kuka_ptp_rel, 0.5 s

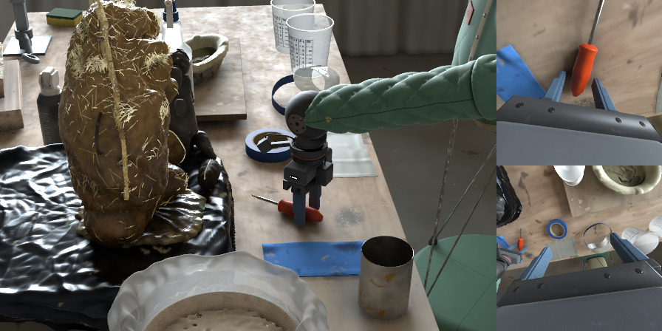R joints 114 20 -88 95 113 -98 77, 703 81 352, 0 0 -100, 0 -100 0, 110. L joints -31 111 16 121 97 -66 4, 599 491 19, 0 0 -100, -56 -83 0, 50. Torso joints 520. Camera 760 1794 911, -3 -86 -52, -100 5 -1

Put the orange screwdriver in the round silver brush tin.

L: PTP_REL {A1 -0.05, A2 0.01, A3 0.01, A4 -0.08, A5 0.14, A6 0.00, A7 -0.13}
L: GRIP(14.5)
